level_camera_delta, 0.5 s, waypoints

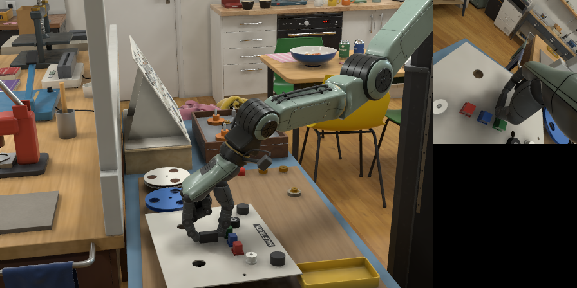R -31 587 1084, 5 100 1, -98 5 -17, 19, tips 19 29 149, 23 82 150, 8 54 76, -13 51 67. Base. Camera 656, -1 34 94, 100 2 0

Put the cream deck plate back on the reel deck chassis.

R527476557500500499485t505534488i503467488m500501501r500500500 B500500500
